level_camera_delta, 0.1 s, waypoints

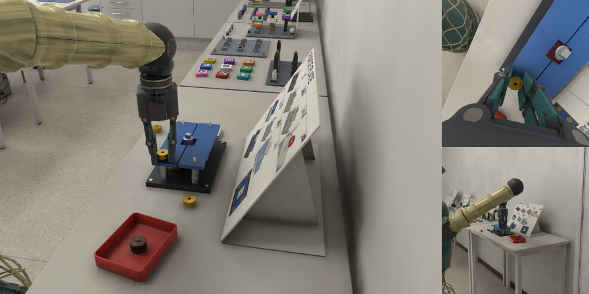R -126 448 766, 1 100 0, 99 -1 12, 24. Base. Camera 1358, 0 50 87, 100 -1 0

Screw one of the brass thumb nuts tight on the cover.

R499500501501602500493 B500500501
